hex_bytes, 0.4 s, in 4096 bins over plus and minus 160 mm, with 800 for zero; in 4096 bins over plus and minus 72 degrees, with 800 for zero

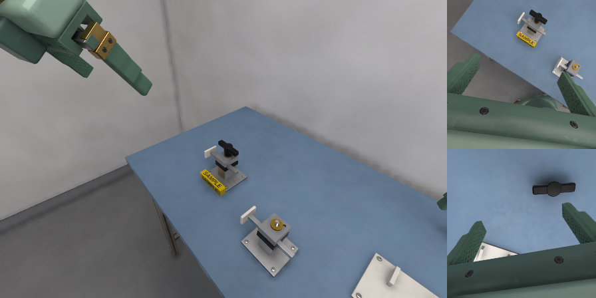R 571 395 273, 0 100 5, 97 1 -23, 108. L -159 97 286, 25 81 53, 88 4 -47, 110. Base. Camera 1376, 0 63 78, 100 0 0

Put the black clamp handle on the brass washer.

8E8B659AF7F77A68BB045800800800800800800000800800800
